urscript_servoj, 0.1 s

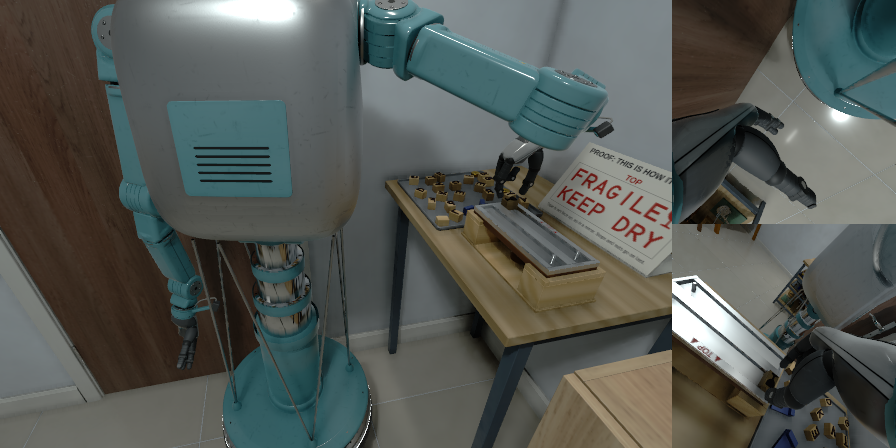R joints -61 43 66 106 99 -111 -129, 70 -523 920, 1 -1 -100, -28 96 -1, 24, tips 15 20 124, 15 73 126, 6 43 74. L joints -9 7 -17 26 -2 -31 33, -74 279 456, -82 -3 -57, -54 -29 79, 96, tips 15 12 123, 21 -106 124, 4 -106 125. Torso joints 331. Base. Camera -648 -204 1268, 85 8 -52, 8 -100 -3
servoj([-1.0617, 0.7539, 1.1445, 1.8429, 1.7359, -1.9356, -2.2470]) # right
rq_move(193) # right
set_thumb([0.015, 0.020, 0.124]) # right
set_index([0.015, 0.073, 0.126]) # right
set_middle([0.006, 0.043, 0.074]) # right
servoj([-0.1581, 0.1151, -0.3042, 0.4566, -0.0311, -0.5394, 0.5765]) # left
rq_move(0) # left
set_thumb([0.015, 0.012, 0.123]) # left
set_index([0.021, -0.106, 0.124]) # left
set_middle([0.004, -0.106, 0.125]) # left
set_torso([0.331])
set_base([0.000, 0.000, 0.0000])

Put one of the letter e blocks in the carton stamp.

servoj([-1.0721, 0.7545, 1.1764, 1.8525, 1.7551, -1.9575, -2.2342]) # right
set_thumb([0.015, 0.019, 0.124]) # right
servoj([-0.1397, 0.1093, -0.3061, 0.4162, -0.0317, -0.5182, 0.5774]) # left
set_torso([0.333])
